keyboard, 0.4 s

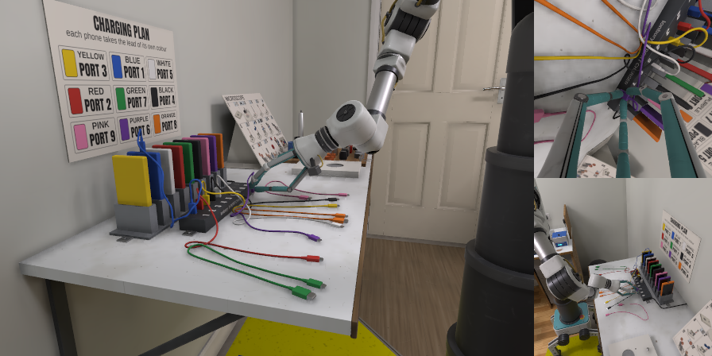R -31 245 871, -78 58 25, -55 -82 17, 10, tips 0 -6 200, 13 6 201, -12 8 201. Base. Camera 286, 0 25 97, 100 2 0

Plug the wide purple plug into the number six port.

> a2 f1 x10
